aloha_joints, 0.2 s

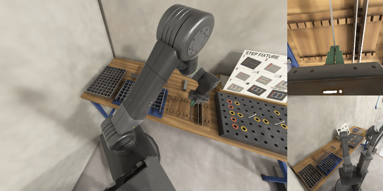R joints 88 44 84 0 52 -38, 8 -518 68, 0 0 -100, -76 -65 0, 2. Torso joints 480. Base. Head -32 54. Camera -109 -41 659, 50 -30 -81, -52 -85 0
[1.542, 0.763, 1.474, -0.005, 0.900, -0.669, 0.02, 0.480, 0.000, 0.000, 0.000, -0.551, 0.948]

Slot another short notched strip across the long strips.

[1.467, 0.712, 1.577, -0.002, 0.850, -0.596, 0.00, 0.480, 0.000, 0.000, 0.000, -0.552, 0.948]
